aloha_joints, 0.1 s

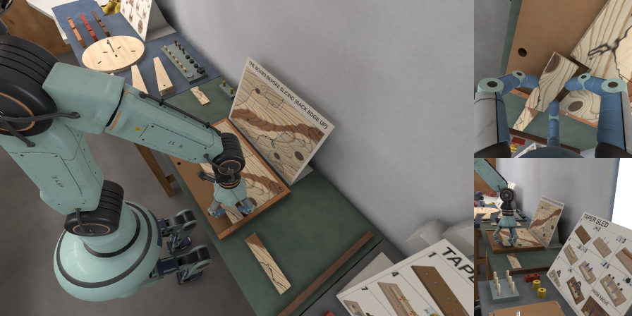R joints 17 -5 127 -4 46 -21, 300 -122 32, -2 -11 -99, 99 13 -4, 42, tips 0 -32 133, 23 15 132, -23 15 132. Torso joints 139. Base. Camera 209 -352 693, 23 49 -84, 90 -44 0
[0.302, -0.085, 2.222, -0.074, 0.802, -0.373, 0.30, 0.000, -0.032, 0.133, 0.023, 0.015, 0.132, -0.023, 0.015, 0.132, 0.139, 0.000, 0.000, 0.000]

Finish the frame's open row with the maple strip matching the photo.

[0.289, -0.072, 2.228, -0.093, 0.789, -0.344, 0.19, 0.000, -0.025, 0.130, 0.023, 0.009, 0.131, -0.023, 0.010, 0.131, 0.139, 0.000, 0.000, 0.000]
